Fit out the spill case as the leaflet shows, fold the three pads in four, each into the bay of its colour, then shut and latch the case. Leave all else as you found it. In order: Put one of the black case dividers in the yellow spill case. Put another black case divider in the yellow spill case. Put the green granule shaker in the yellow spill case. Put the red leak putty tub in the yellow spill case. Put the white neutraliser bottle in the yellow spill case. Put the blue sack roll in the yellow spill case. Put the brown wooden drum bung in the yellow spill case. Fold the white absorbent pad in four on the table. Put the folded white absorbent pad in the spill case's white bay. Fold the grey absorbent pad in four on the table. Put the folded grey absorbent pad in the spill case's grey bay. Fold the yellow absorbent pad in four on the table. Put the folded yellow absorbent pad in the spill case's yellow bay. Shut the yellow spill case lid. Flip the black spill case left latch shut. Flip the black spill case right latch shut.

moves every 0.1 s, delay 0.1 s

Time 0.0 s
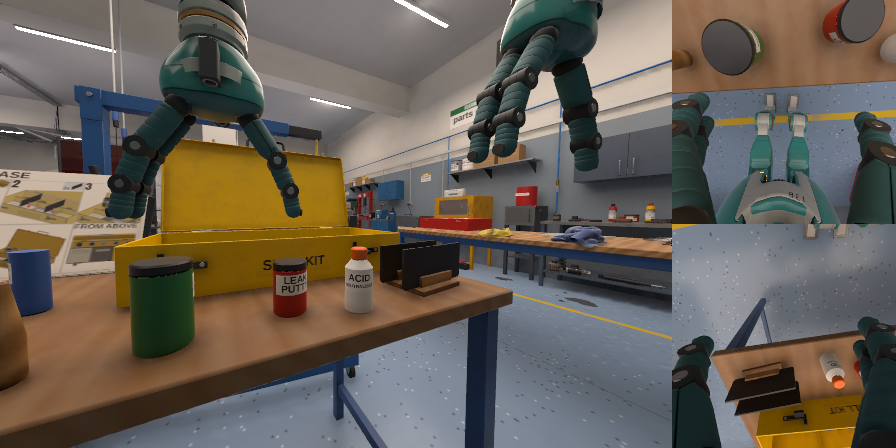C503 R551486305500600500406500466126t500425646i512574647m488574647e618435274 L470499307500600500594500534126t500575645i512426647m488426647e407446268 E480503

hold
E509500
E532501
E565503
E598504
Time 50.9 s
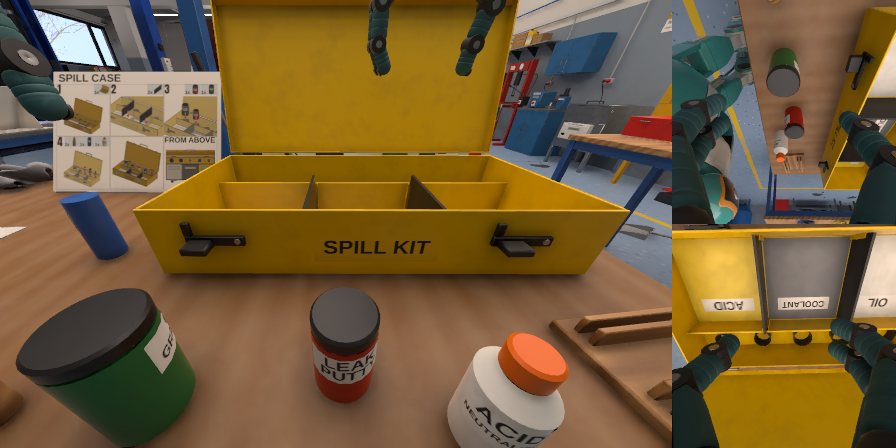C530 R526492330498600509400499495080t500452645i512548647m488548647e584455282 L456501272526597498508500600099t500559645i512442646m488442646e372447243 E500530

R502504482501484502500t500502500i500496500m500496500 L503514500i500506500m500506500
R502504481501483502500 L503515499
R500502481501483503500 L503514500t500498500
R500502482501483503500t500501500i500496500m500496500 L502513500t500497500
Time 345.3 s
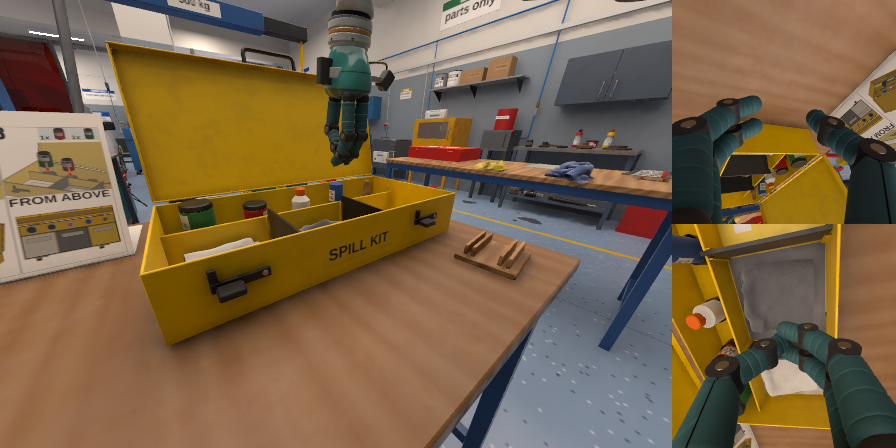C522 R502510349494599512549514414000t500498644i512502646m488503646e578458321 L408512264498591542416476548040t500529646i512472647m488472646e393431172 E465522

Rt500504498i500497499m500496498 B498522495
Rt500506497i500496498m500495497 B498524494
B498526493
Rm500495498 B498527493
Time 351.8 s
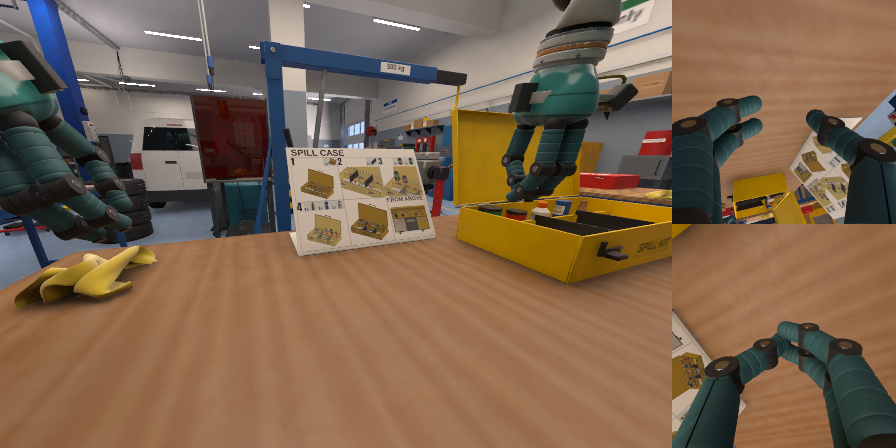C517 R566512329501599514496514401000t500497644i512502646m488503646e616460266 L441514307520591537453476585040t500529646i512472647m488472646e380433236 E497516

Rt500502499i500498499m500497498 E583485
Rm500498499
Rt500503499m500497499
Rt500504498i500497498m500496498
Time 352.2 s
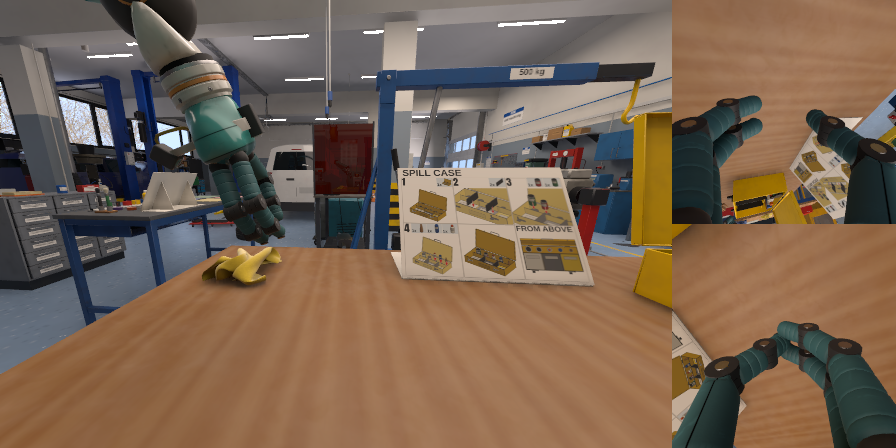C512 R603514293506599512455514411000t500497644i512503646m488503646e622462215 L480516324534591526493476597040t500529646i512472647m488472646e395435285 E521512

Rt500503498i500497499m500496498
hold
Rt500504498i500496499m500496498
Rt500506498i500495498m500495498
Ri500496498
Rt500504499i500497499m500497499
Rt500501499i500499499m500498499
Rt500499500i500501500m500499500
Ri500500499
Rt500503498i500497498m500496498
Rt500504498
Rt500505497i500496498m500495497
Rt500507497i500494498m500494497
hold
Rt500507497m500494497
Rt500505498i500496498m500496498
Rt500504499i500497499
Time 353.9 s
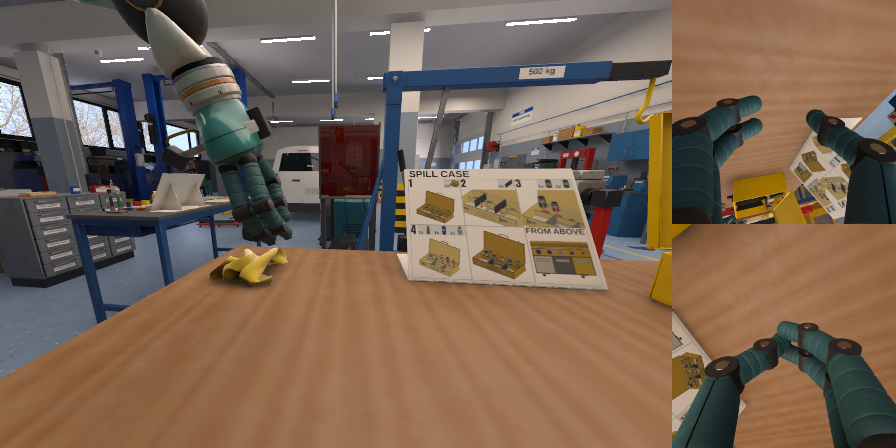C512 R604514292506599512454514412000t500498644i512502646m488503646e622462213 L481516324534591525494476597040t500529646i512472647m488472646e395435286 E522512

hold
Rt500502499i500498499m500497499
Rt500500499i500499500m500499500
hold
Rt500502499i500498499m500497499
Rt500504498i500497498m500496498
Ri500497498
Rt500505498i500497498m500496498
Rt500506498i500496498m500495498
Ri500495498
Rt500504498i500497499m500496498
Rt500502499i500498499m500498499
Rt500501499i500498499
Rt500502499m500497499
Rt500503498i500497498m500496498
Rt500504498i500496498
Rt500505498m500496498
Rt500506497i500495498m500494497
Rm500495497
Rt500505498m500495498
Rm500495498
hold
Rt500504498i500497498m500496498
Rt500503499i500497499
Rt500504498
hold
Rt500503499m500497499
hold
Ri500497499
Rt500501499i500498499m500498499
Ri500499499
hold
Rt500504498i500496498m500496498
Rt500506497i500495498m500495497 L499500501500499500500t500504500i500496500m500496500
Rm500494497 L496501504499496500500t500512500i500487500m500487500
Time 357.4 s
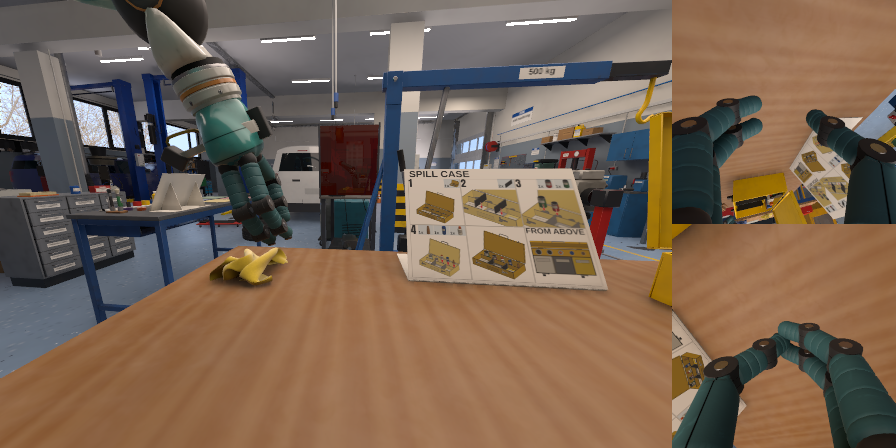C512 R604514292506599512454514412000t500497644i512503646m488503646e622462213 L481516324534591525494476597040t500529646i512472647m488472646e395435286 E522512

Rt500506497i500495498 L493502509498492500500t500520500i500480500m500479500
L490504514496488500500t500521500i500479500m500479500
L487505517495484501500
L486505518495483501500e501508505
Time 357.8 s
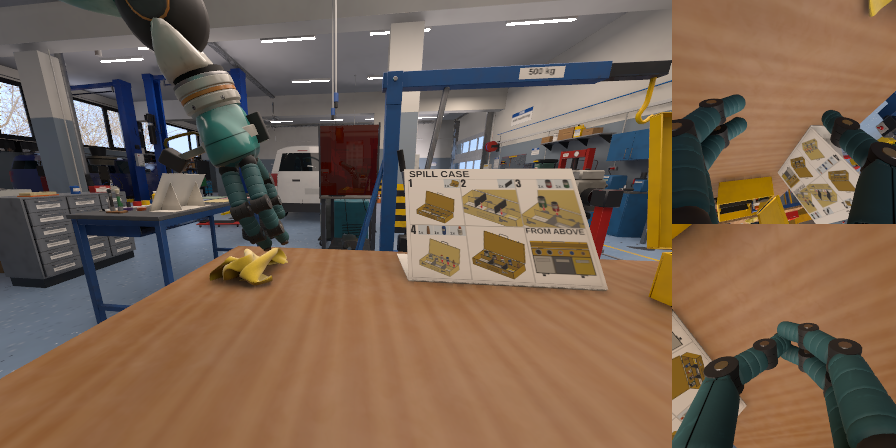C512 R604514292506599512454514412000t500497644i512502646m488503646e622462213 L478517328531591526483479596076t500547646i512454647m488454647e395435286 E522512

L487505519496483500500
L487506519496483500500
L488506518495483501500
L488505517495483501500
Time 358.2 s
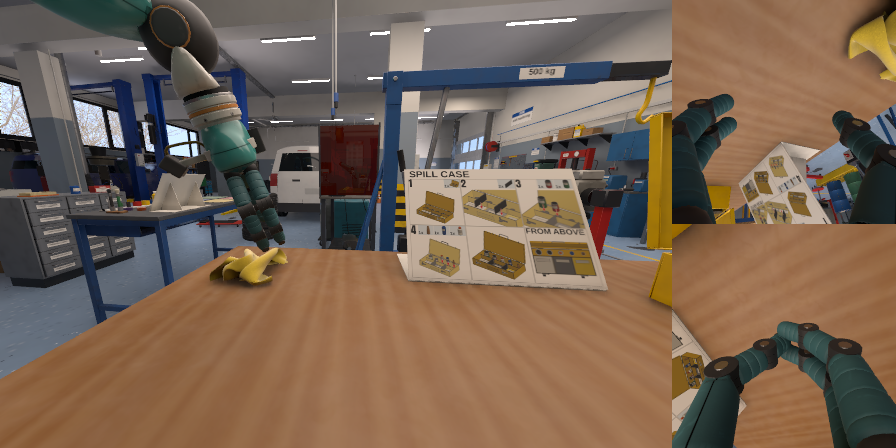C512 R604514292507599512454514412000t500497644i512502646m488503646e622462213 L473519335525593526461485591090t500554646i512447647m488448647e396438288 E522512

L487505517496483500500
L486504518496483500500
L485504518495483501500
L486504518495483501500e509499505
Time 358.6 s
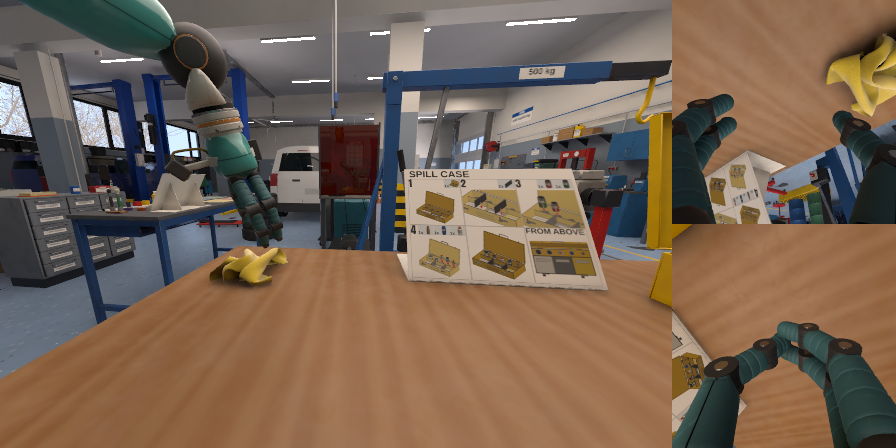C512 R604514292506599512454514412000t500497644i512502646m488503646e622462213 L467522343517595525439491578090t500554646i512447647m488447647e398439290 E522512

L487504519496483501500
L487504520496483500500
L486506519495483500500
L485506519495483501500
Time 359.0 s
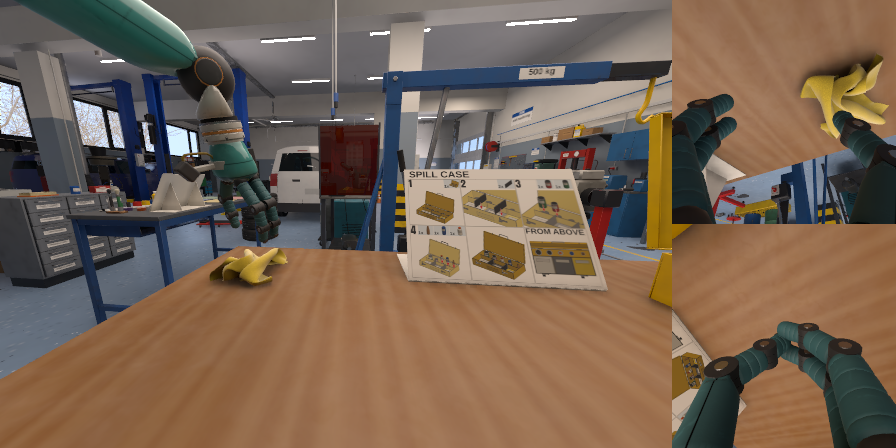C512 R604515292506599512454514412000t500497644i512502646m488503646e622462213 L460524352510597521418496558090t500554646i512447647m488447647e402440293 E522512

L486505519496483501500
L486505519496483501500
L486505519495483500500e513506509
L487505518496485500500
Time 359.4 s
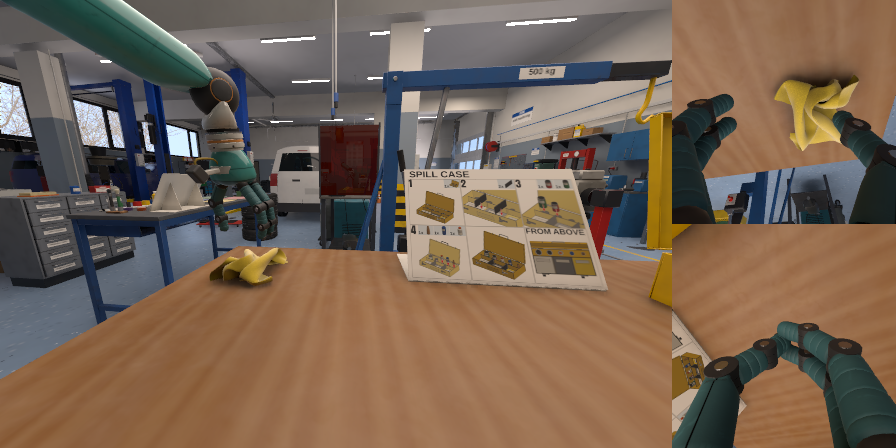C512 R604515292507599512454514412000t500497644i512502646m488503646e622462213 L453526361504599515406499534090t500554646i512447647m488447647e406443297 E522512

L489504515497487501500
L491502512497489501500
L493502508498492500500
L496501504
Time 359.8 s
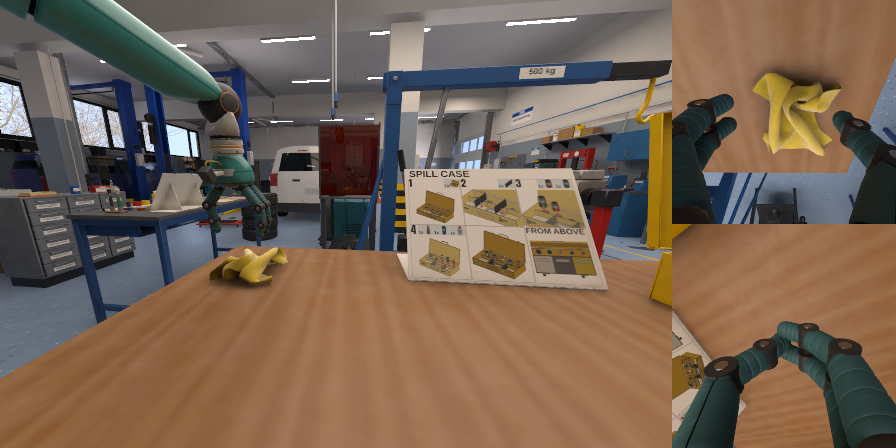C512 R604514292507599512454514412000t500497644i512502646m488503646e622462213 L448528367501600509401500514090t500554646i512447647m488447647e411446300 E522512

L499500501500499500500
hold
hold
hold
hold
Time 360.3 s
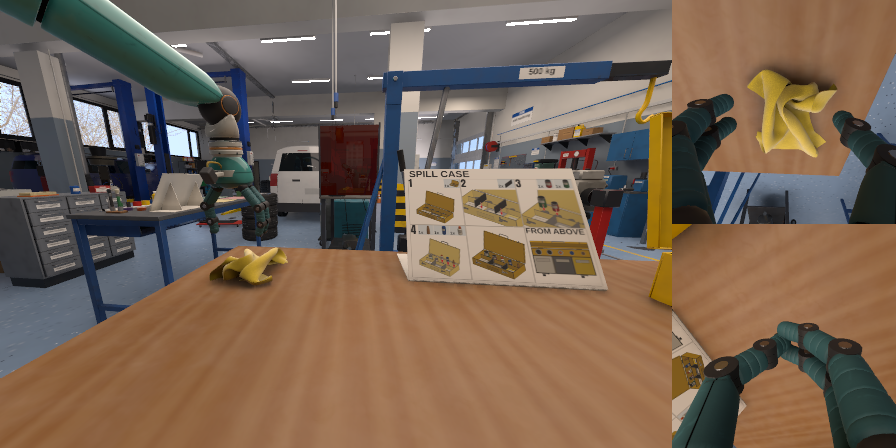C512 R604514292506599512454514412000t500497644i512502646m488503646e622462213 L447528368501600509401500511090t500554646i512447647m488447647e412447301 E522512

L500501501
hold
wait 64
L495505503499502500500t500492500i500506500m500506500
L489511506499503500500t500486500i500512500m500512500
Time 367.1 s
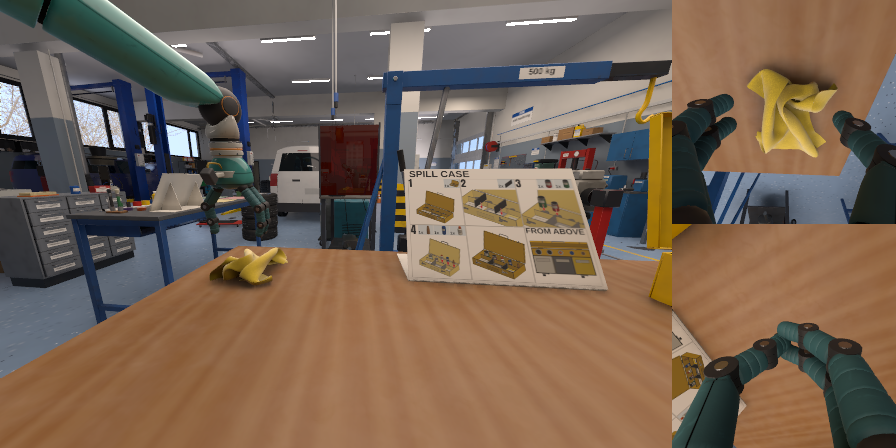C512 R604514292506599512454514412000t500497644i512502646m488503646e622462213 L447529369501600509401500511090t500554646i512447647m488447647e412447301 E522512

L483517509498505501500i500512500m500512500
L480520511498506501500i500512500m500511500
L479521510497507500500i500505500m500505500
L478521509497507500500t500497500i500504500m500504500e504518506
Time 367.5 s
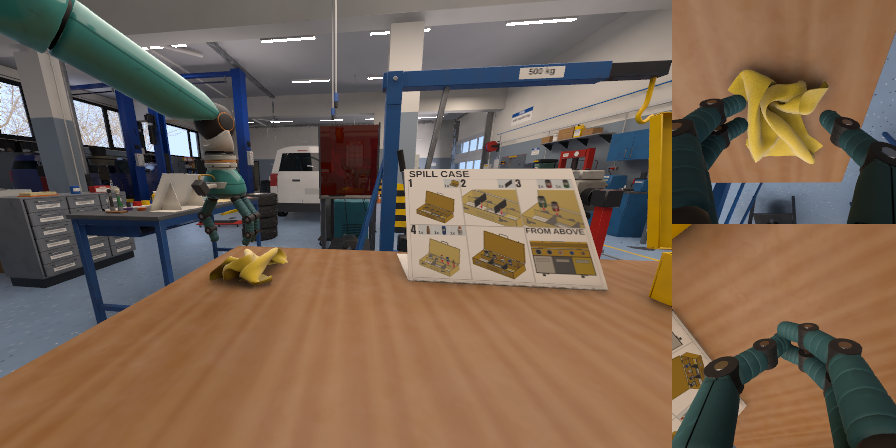C512 R604514292506599512454514412000t500497644i512502646m488503646e622462213 L440535372500600506402499518064t500541646i512460647m488460647e412453303 E522512

L480522509498506501500t500500499i500501500m500501500
L484522509498505501500t500496500i500504500m500504500
L490521506499503500500t500498500i500501500m500501500
L495518503t500494499i500504499m500504499
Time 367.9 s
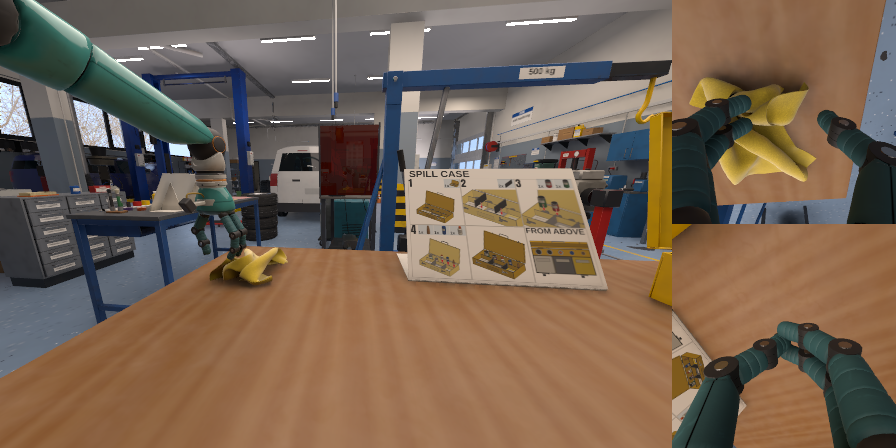C512 R604514292506599512454514412000t500497644i512502646m488503646e622462213 L432545376500600501404500527059t500539645i512463647m488463647e414463306 E522512

L499517502t500499500i500499500m500499500
L500517501i500499500m500499500
L500516501
L500514501
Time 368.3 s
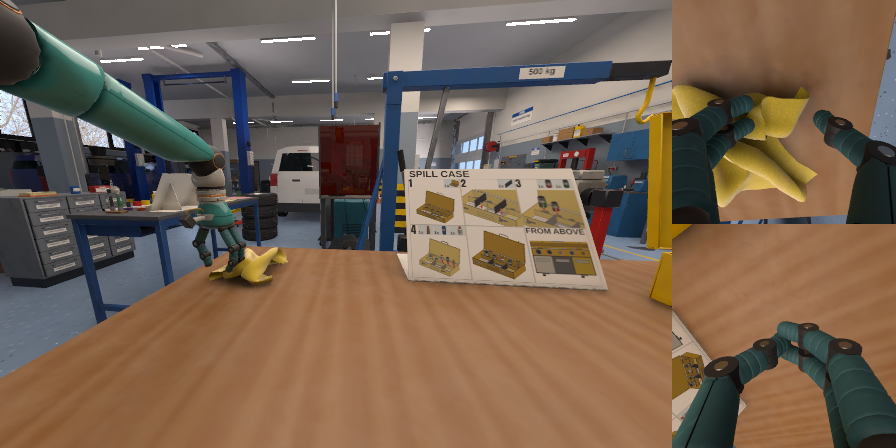C512 R604514292506599512454514412000t500497644i512502646m488503646e622462213 L430553377501600501404500528055t500536645i512464647m488464646e416469307 E522512

L499511501
L499508500
L500505500
hold
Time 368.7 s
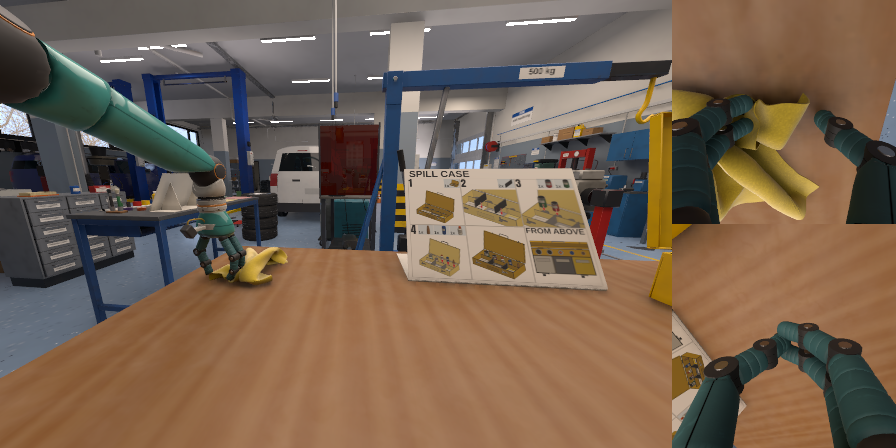C512 R604514292506599512454514412000t500497644i512502646m488503646e622462213 L430558377501600502404500528056t500537645i512464646m488464646e416472308 E522512

hold
Lm500500501
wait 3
Lm500500501
hold
hold
Lm500500501
Lt500497500i500503500m500503501
Lt500495500i500505500m500505500
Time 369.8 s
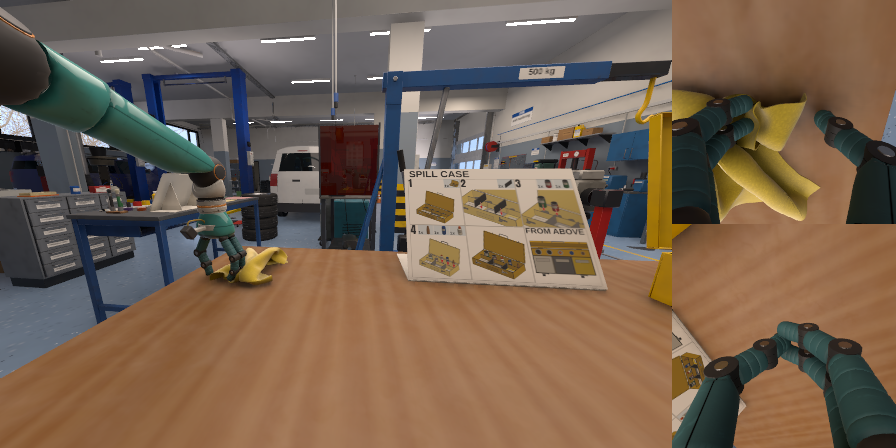C512 R604514292506599512454514412000t500497644i512502646m488503646e622462214 L430558378501600502404501528055t500537645i512464646m488464646e416472308 E522512

Lt500495500m500505500
Lt500495500i500505500m500505500
Lt500495500i500505500m500505500
Lt500495500i500505500
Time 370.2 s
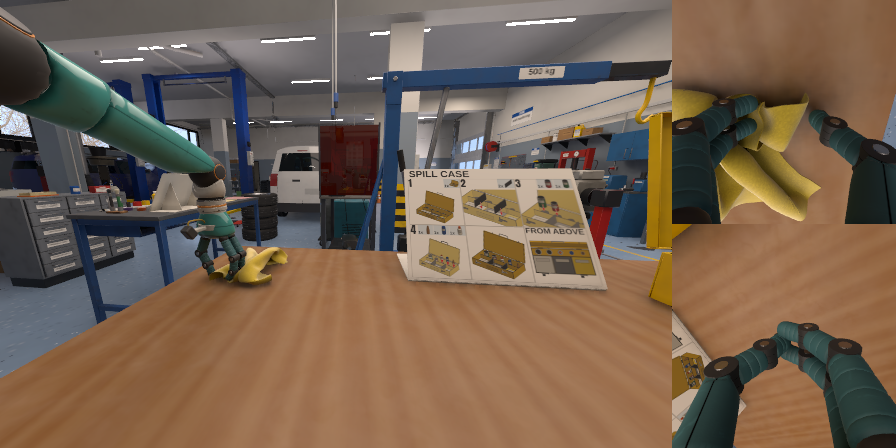C512 R604514292506599512454514412000t500497644i512502646m488503646e622462214 L430558378502600502404501528045t500531646i512469647m488467646e416472308 E522512

Lt500495500i500505500m500505500
Lt500495500i500505500
Lt500495500i500505500m500504500
Lt500495500i500505500m500504500
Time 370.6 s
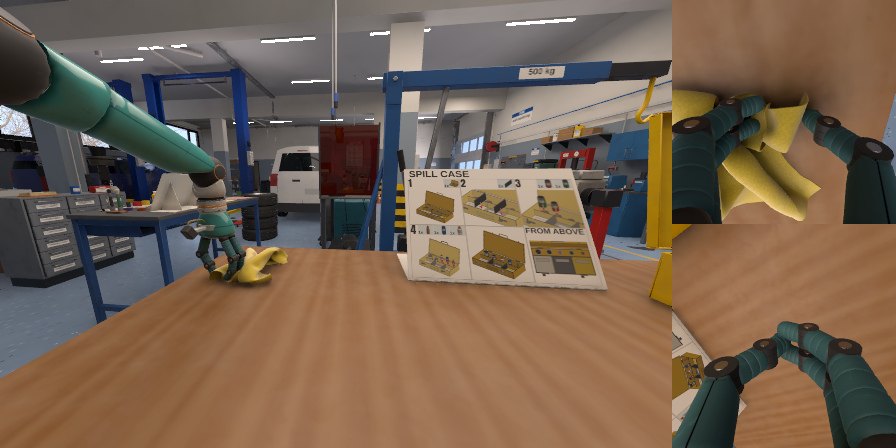C512 R604514292506599512454514412000t500497644i512502646m488503646e622462213 L430558378501600502404501528035t500525646i512475647m488470646e416472308 E522512

Lt500495500i500505500m500504500
Lt500495500i500505500m500504501
Lt500495500i500505500m500504501
Lt500495500i500505500m500504501
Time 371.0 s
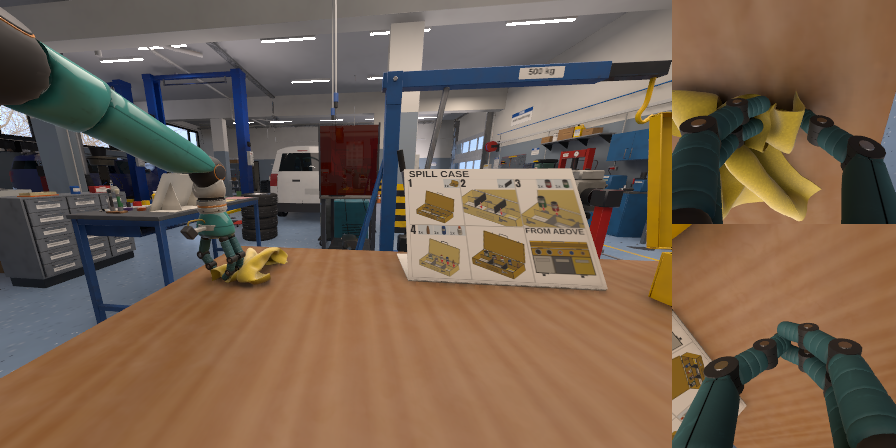C512 R604514292506599512454514412000t500497644i512502646m488503646e622462213 L430558378501600502404501528025t500519645i512480647m488473646e416472308 E522512

Lt500495500i500505500m500505500
Lt500495500i500505500m500505500
Lt500495500i500506500m500505500
Lt500495500i500506500m500505500
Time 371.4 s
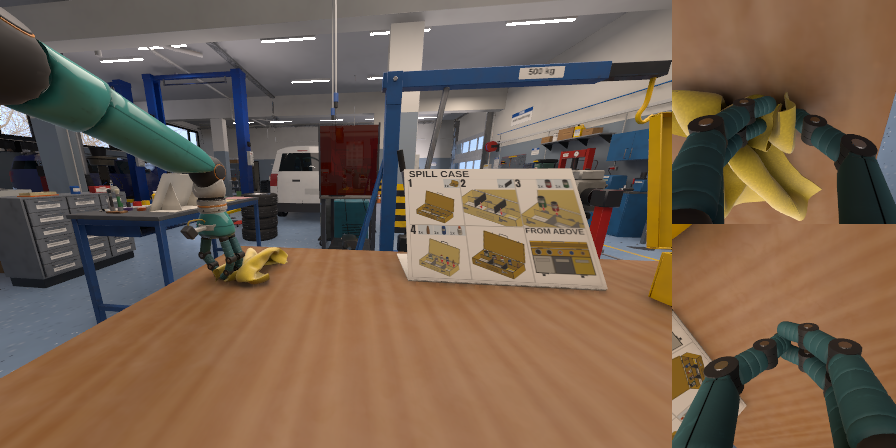C512 R604514292506599512454514412000t500497644i512502646m488503646e622462213 L430558378501600502404501528015t500513646i512486647m488477647e416472308 E522512

Lt500495500i500506500m500505500
Lt500495500i500506500m500505500
Lt500494500i500506500m500505500
Lt500494500i500507500m500506500
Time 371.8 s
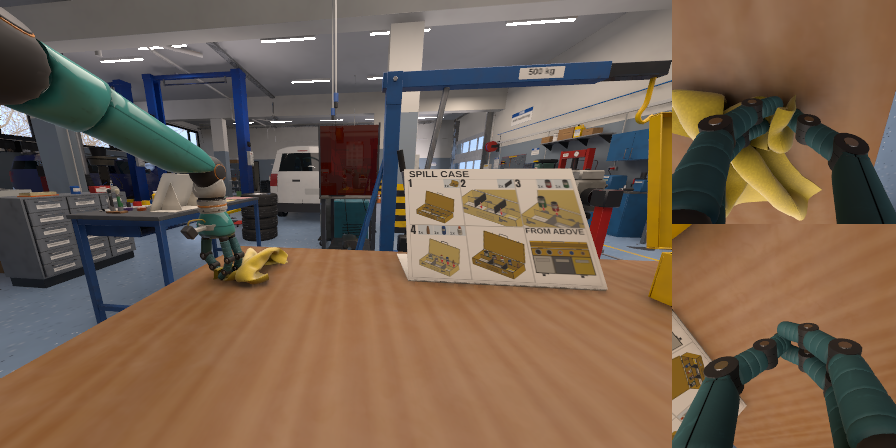C512 R604514292506599512454514412000t500497644i512502646m488503646e622462214 L430558378501600502404501528007t500509646i512491647m488479647e416472308 E522512

Lt500493499i500507499
Lt500495498i500505498m500503499
Lt500491496i500508496m500506498
Lt500488494i500511495m500509497
Lm500508498
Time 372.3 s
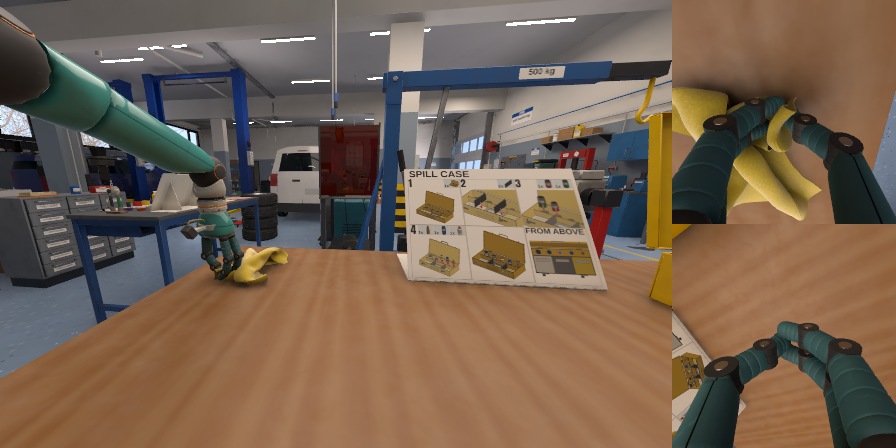C512 R604514292506599512454514412000t500497644i512502646m488503646e622462214 L430558378501600502404501528002t500506647i512493648m488481646e416472308 E522512

hold
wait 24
L499499499
L500495499t500486493i500514494m500509497
L501490499t500484492i500516493m500510497
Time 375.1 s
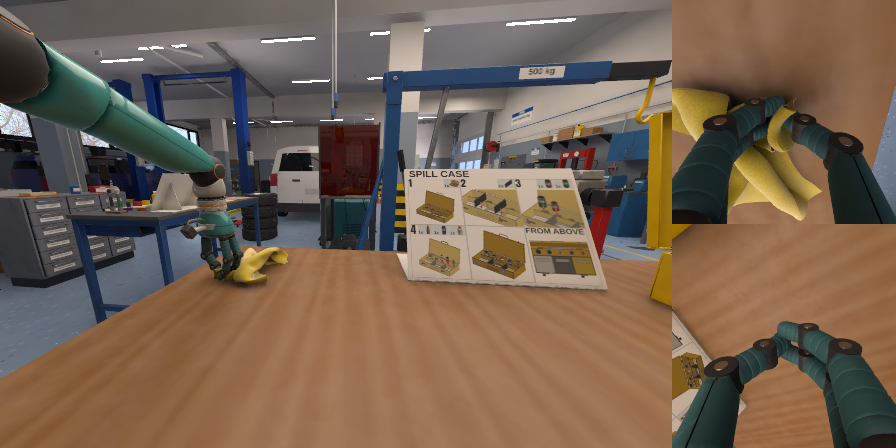C512 R604514292506599512454514412000t500497644i512502646m488503646e622462213 L430557377501600502404500528000t500505646i512493648m488484646e416472308 E522512

L501486499500500501500t500484492
L500485498e500488499
L500487498m500508497e500488499
L500487499
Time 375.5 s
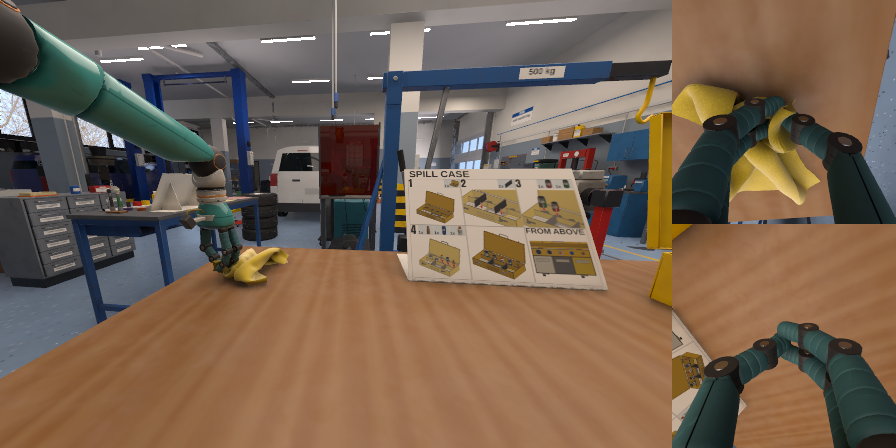C512 R604514292507599512454514412000t500497644i512502646m488503646e622462213 L431551377500600502404499528000t500504646i512493648m488486646e415468307 E522512

L499490498
L499488500
L500489500
L500491500
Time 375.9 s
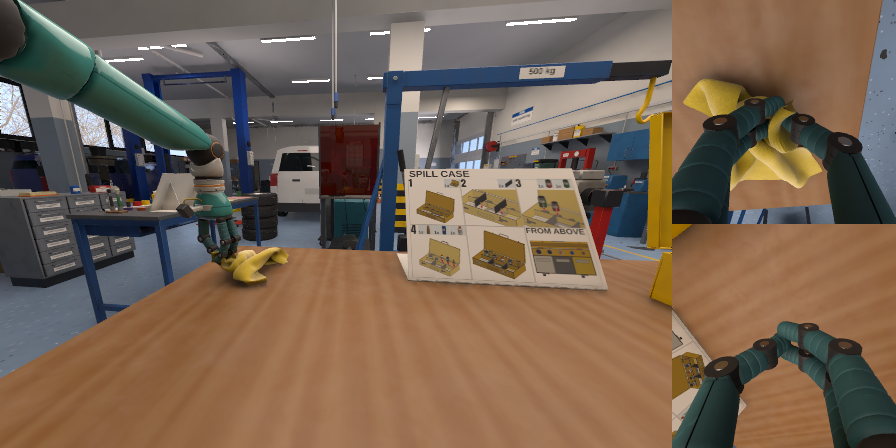C512 R604514292507599512454514412000t500497644i512502646m488503646e622462213 L430546376500600502404499528000t500504646i512493648m488486646e414464306 E522512

L499494500
L499497500
hold
hold
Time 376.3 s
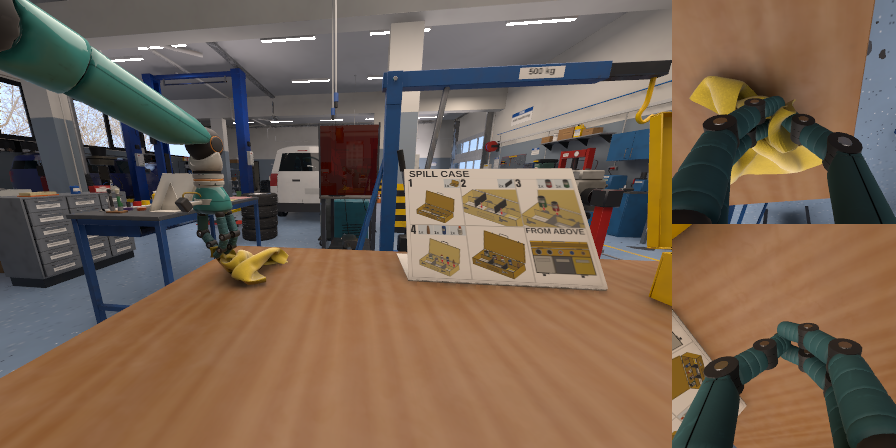C512 R604514292506599512454514412000t500497644i512502646m488503646e622462213 L430543376500600502404499528000t500504646i512493648m488486646e414462306 E522512

hold
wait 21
R497500500502501502500 L505493498501501500500
R494499500503501505500t500501499i500500499m500500499 L511485495503501498500
R491498500505502507500t500486501i500514501m500514501 L517477493505500497500
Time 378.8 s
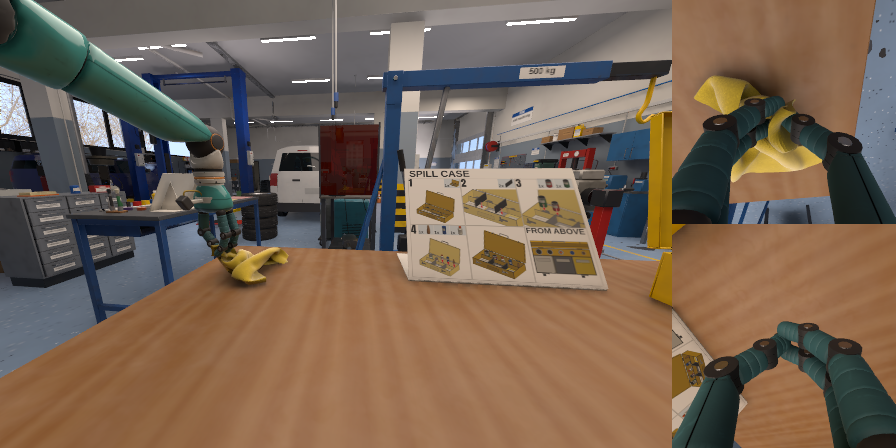C512 R603514292504599514453514413000t500497644i512502646m488503646e622462213 L432541376500600503404499529000t500504646i512493648m488486646e413461305 E522512

R489498501507503508500t500473502i500527501m500524501 L521473491506500497500e489475489
R488499501507503509500i500524501m500528501 L523472491506501496500e491475489
R488499502507502510500t500481500i500519500 L523472492506501495500
R487502502507502510500 L522475491505501496500
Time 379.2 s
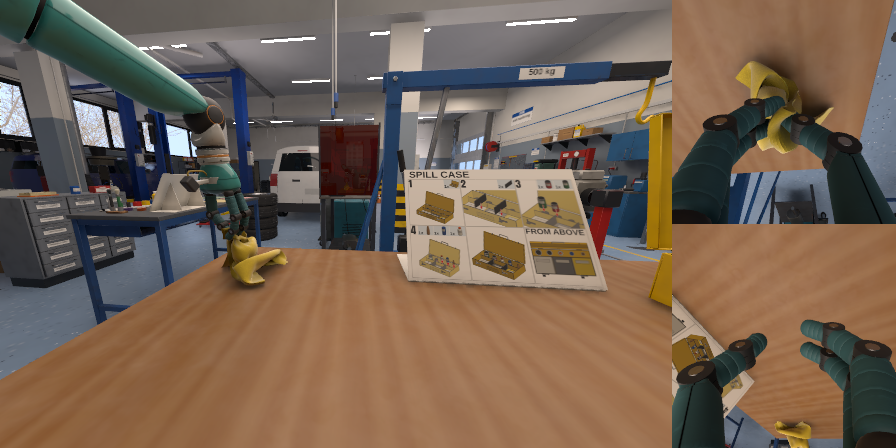C512 R598514293493597523448516416036t500473646i512525647m488527647e624463208 L441530373506599512404502529000t500504646i512493648m488486646e408451301 E522512

R487499502507503509500 L522472491506501496500
R487499502507503509500t500498500 L523471491506501496500
R487499502507503509500 L523471491506501496500
R487499502507503509500 L524472491506500496500e496484490
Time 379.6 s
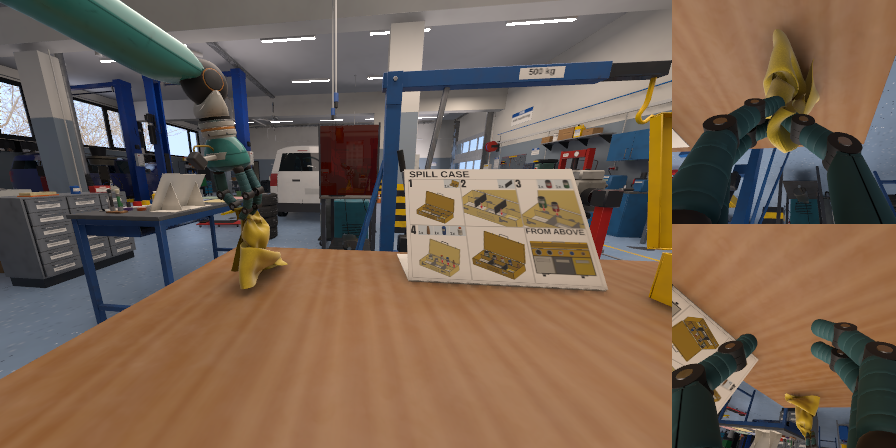C512 R591513294481592534442517420049t500466645i512533647m488533647e625465203 L451518369512597521405505531000t500504646i512493648m488486646e404443296 E522512

R486499501507502510500 L524473491506500496500e498483490
R486500501507502510500 L525474490506502495500
R486499501507503509500 L527473489506503495500
R485500501507503509500 L528475487505504495500
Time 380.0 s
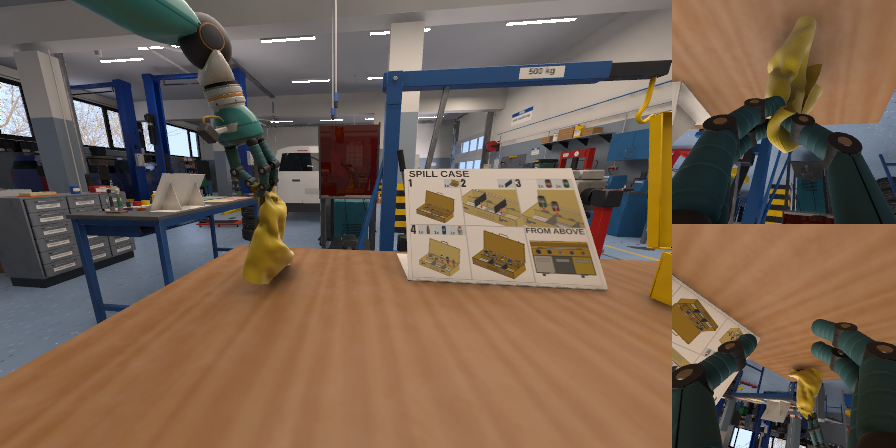C512 R585513295469584544437517425050t500466645i512533647m488533647e627467198 L463505365519593530406508533000t500504646i512492648m488486646e403437292 E522512

R486500502508503510500 L529476485505504495500
R487500502508503510500 L529475484505504494500e500489493
R488499501507502509500 L529474483505504494500
R487499501507502509500 L529475482505504495500
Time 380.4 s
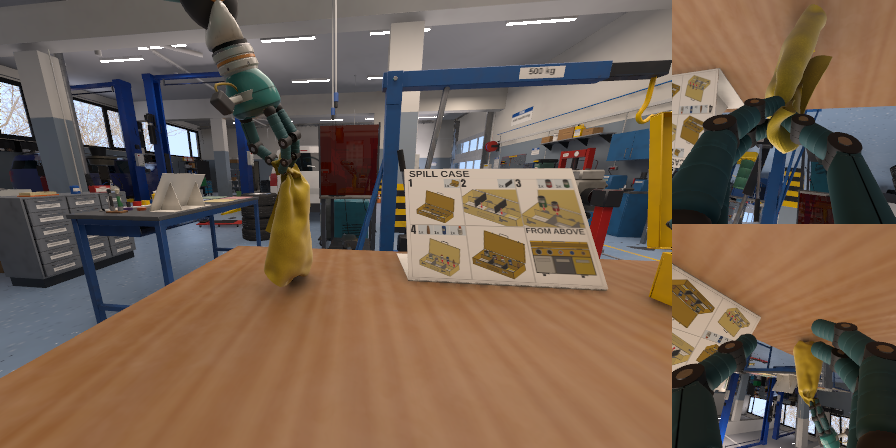C512 R579512296460573555431516429050t500466645i512533647m488533647e628469194 L476494358528589536409513540000t500504646i512492648m488486646e402433289 E522512

R486500502507503509500 L529476482505505495500
R486499502507503509500 L528475482505505494500
R487498502507503509500e501502493 L526475483505504494500e502490494
R487499502507503510500e500503495 L527476483505504495500e505488494
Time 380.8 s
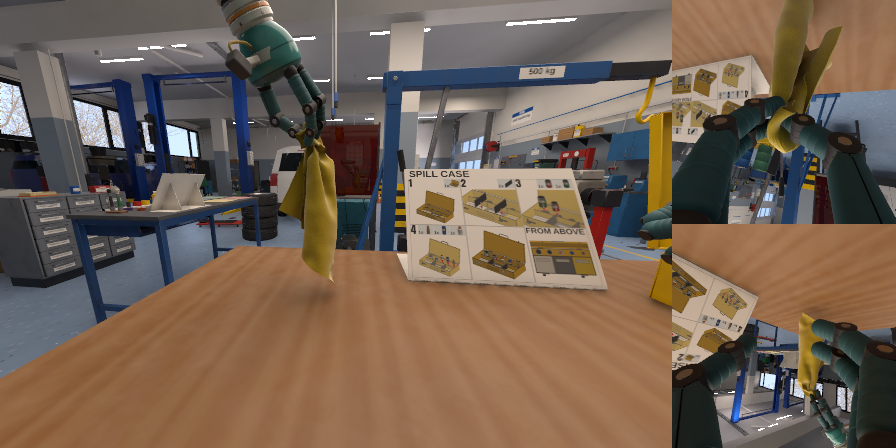C512 R572511297454561564426513434050t500466645i512533647m488533647e628471190 L489483350538583541413517547000t500504646i512492648m488486646e403429287 E522512

R486500502507502510500 L529477482505505495500e507488495
R486502503507502509500 L530477482505505494500e507490496
R486503503507503509500 L529480482505504495500
R487499503508503509500 L528477482506504495500
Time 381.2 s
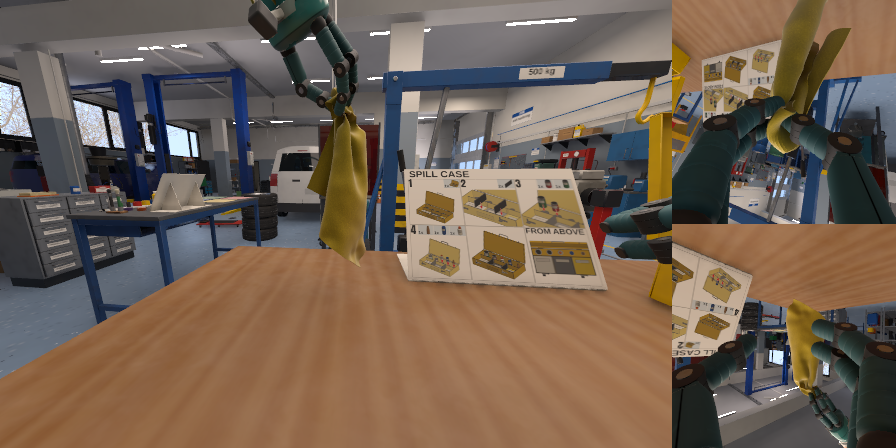C512 R566511298449547572422509438050t500466645i512533647m488533647e628474189 L502472342547576544418519554000t500504646i512492648m488486646e406424285 E522512

R487500502507503509500 L528477482506505494500
R486500502507503509500 L528478483505504494500
R485500502507502509500 L528477485505504495500
R487500501506502509500 L526479486505504495500e512489496
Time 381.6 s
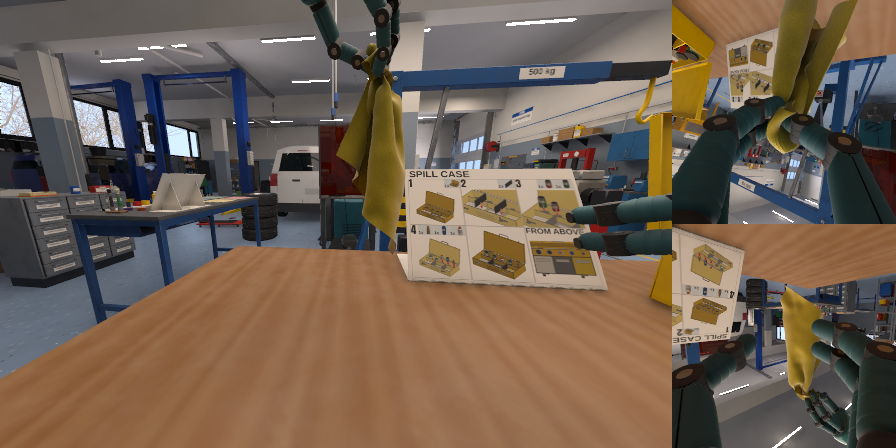C512 R560511299447531578418504443050t500466645i512533647m488533647e628479189 L514462335556568547423521561000t500504646i512492648m488486646e410420283 E522512

R490499501506502508500 L523481487504504495500
R492498500505502506500 L517484489503503496500
R494501500503502504500 L511491494502502498500
R497500501502501502500 L506493498
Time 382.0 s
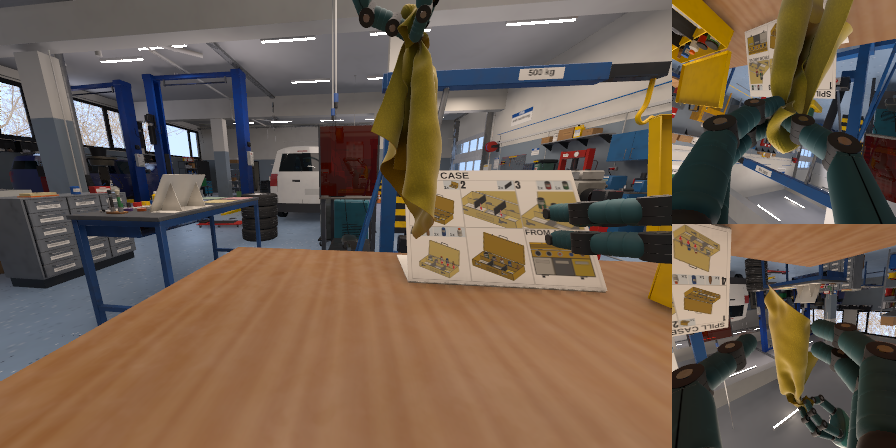C512 R556511300446520582417500445050t500466645i512533647m488533647e626496188 L523456330562563548427522565000t500503646i512492648m488486646e414417282 E522512

hold
L500500500
hold
hold
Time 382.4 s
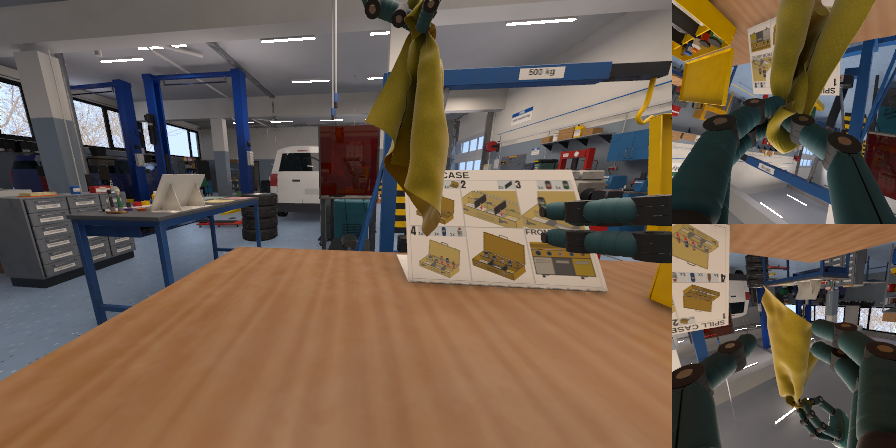C512 R555511300446518582416499445050t500466645i512533647m488533647e625500188 L525454329563561548428522566000t500503646i512492648m488486646e415417282 E522512

hold
hold
hold
hold
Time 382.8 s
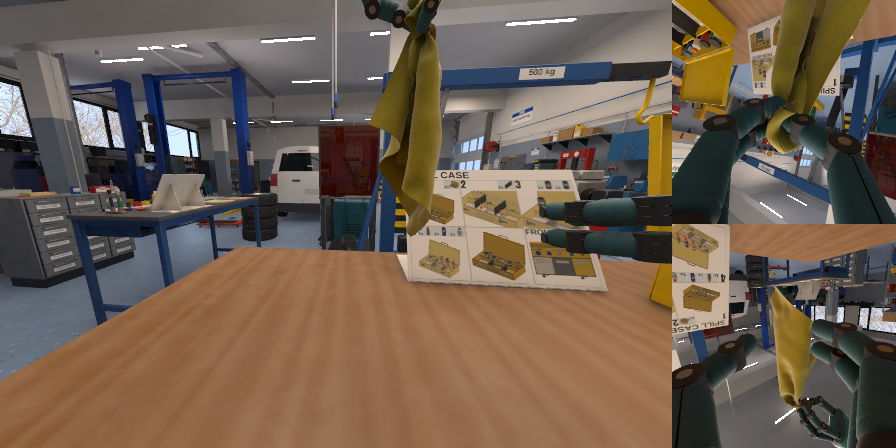C512 R555511300446518582416499445050t500466645i512533647m488533647e625500188 L525454329563561548428522566000t500503646i512492648m488486646e415417282 E522512

hold
hold
hold
hold
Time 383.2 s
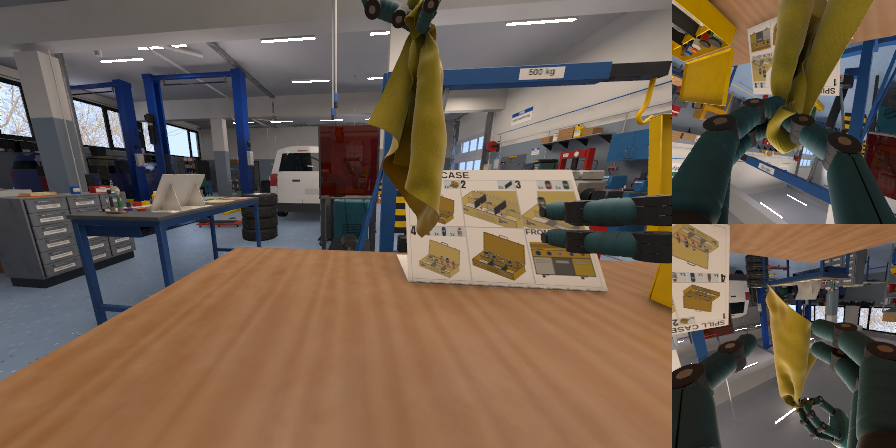C512 R555511300446518582416499445050t500466645i512533647m488533647e625500188 L524454329563561548428522566000t500503646i512492648m488486646e415417282 E522512

hold
hold
hold
hold
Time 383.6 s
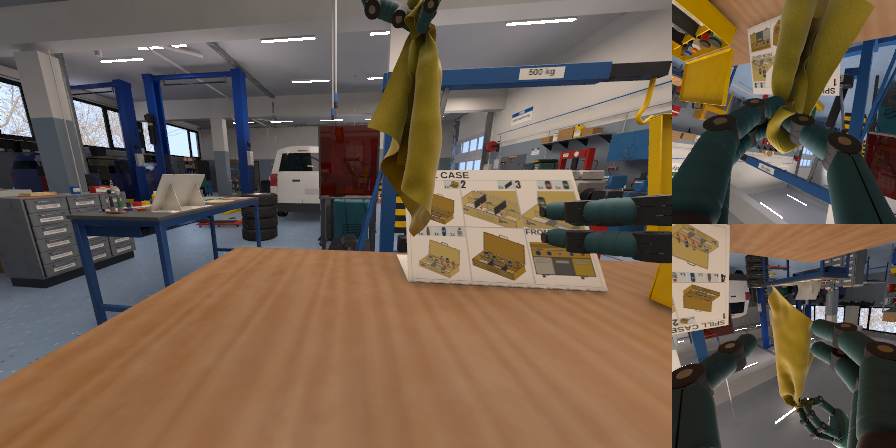C512 R555511300446518582416500445050t500466645i512533647m488533647e625500188 L524454329563561548428522566000t500503646i512492648m488486646e415417282 E522512

hold
hold
hold
hold
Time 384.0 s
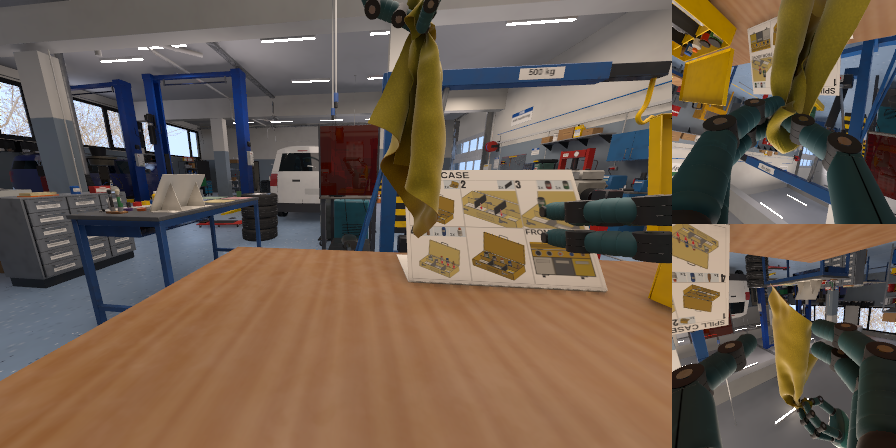C512 R555511300446518582416500445050t500466645i512533647m488533647e625500188 L524454329563561548428522566000t500503646i512492648m488486646e415417282 E522512

hold
hold
hold
hold
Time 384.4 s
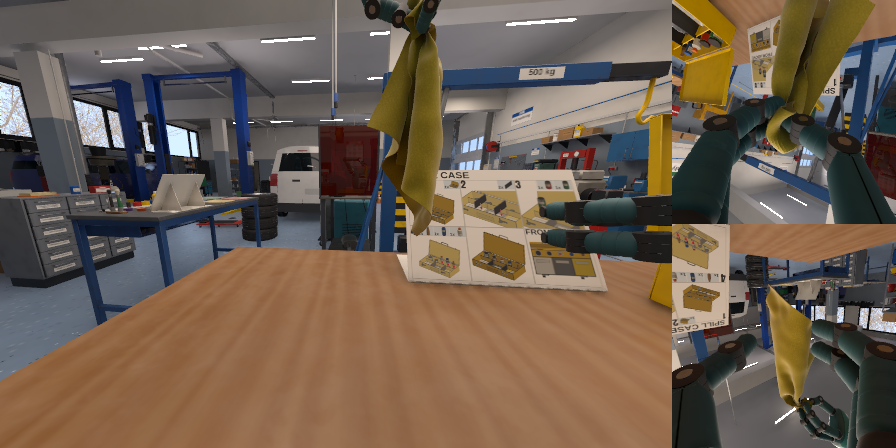C512 R555511300446518582416500445050t500466645i512533647m488533647e625500188 L524454329563561548428522566000t500503646i512492648m488486646e415417282 E522512

hold
hold
hold
hold
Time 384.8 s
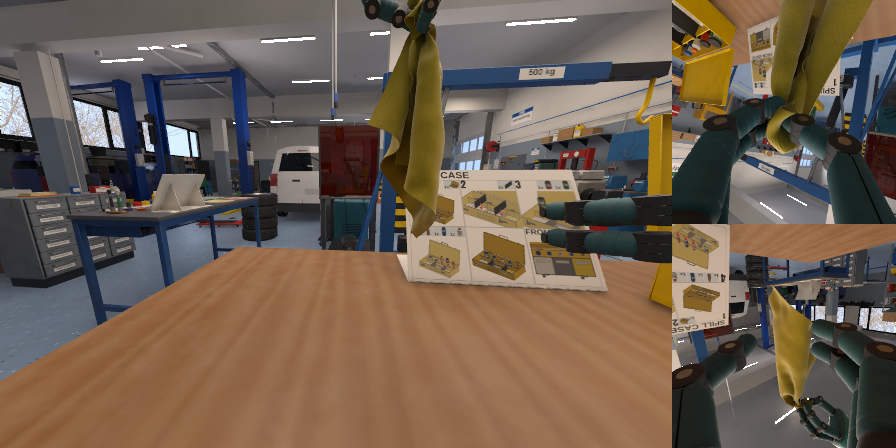C512 R555511300446518582416500445050t500466645i512533647m488533647e625500188 L524454329563561548428522566000t500503646i512492648m488486646e415417282 E522512

hold
R497498503502501501500 L501496499501498500500
R494497507504502502500 L501492499501497500500
R493497509506502504500 L502489497502495499500
R492496512508503504500 L502486497502494499500
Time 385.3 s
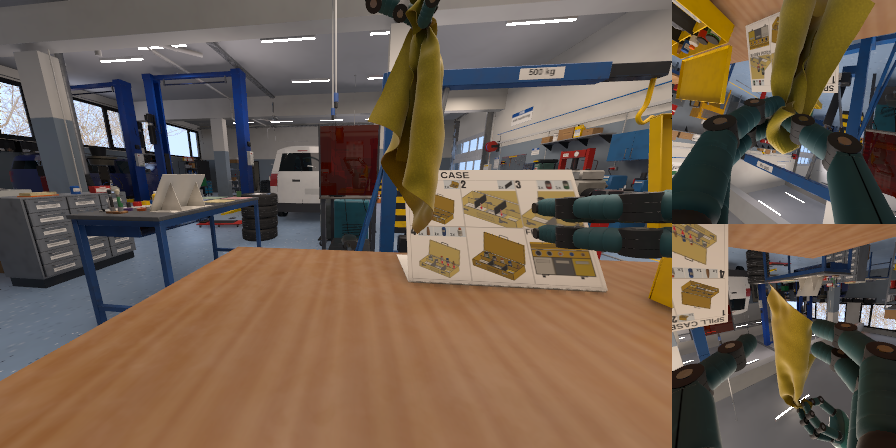C512 R554510301447515584416500447050t500466645i512533647m488533647e624505188 L525452329562561550427521565000t500503646i512492648m488486646e416416281 E522512

R492495513509503504500 L502483497502494500500
R492495513509503505500 L502483497502493499500e509488489
R491494513509503505500 L503483497502493499500
R491496513508504505500 L503484497501494500500e509495497
